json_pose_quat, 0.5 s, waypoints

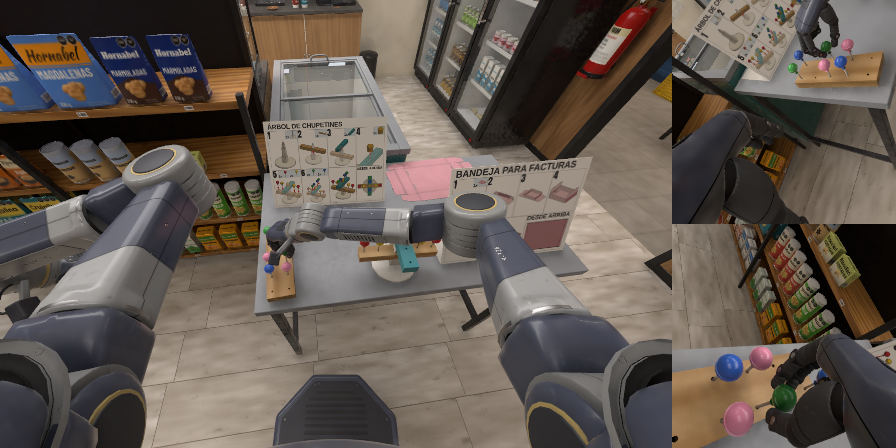R 485 153 900, 0 0 -100, 56 83 0, 20, tips 15 30 124, 24 63 125, 6 66 125, -10 41 63, -21 40 57. L 335 439 1021, -1 0 -100, -84 55 1, 96, tips 15 12 123, 21 -106 124, 4 -106 125, -13 -107 122, -28 -104 102. Base. Head 0 52. Camera 110 2 1518, 61 0 -79, 0 -100 0
{"right": {"position": [0.485, 0.153, 0.900], "rotation": [0.001, 0.295, 0.956, 0.000], "gripper": 0.020, "thumb": [0.015, 0.030, 0.124], "index": [0.024, 0.063, 0.125], "middle": [0.006, 0.066, 0.125], "ring": [-0.010, 0.041, 0.063], "little": [-0.021, 0.040, 0.057]}, "left": {"position": [0.335, 0.439, 1.021], "rotation": [0.003, 0.474, -0.880, -0.001], "gripper": 0.096, "thumb": [0.015, 0.012, 0.123], "index": [0.021, -0.106, 0.124], "middle": [0.004, -0.106, 0.125], "ring": [-0.013, -0.107, 0.122], "little": [-0.028, -0.104, 0.102]}, "base": [0.000, 0.000, 0.000], "head": [0.001, 0.908]}

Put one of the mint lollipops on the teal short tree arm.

{"right": {"position": [0.485, 0.153, 0.953], "gripper": 0.017, "thumb": [0.015, 0.031, 0.124], "index": [0.024, 0.062, 0.125], "middle": [0.006, 0.065, 0.125], "little": [-0.021, 0.040, 0.056]}}
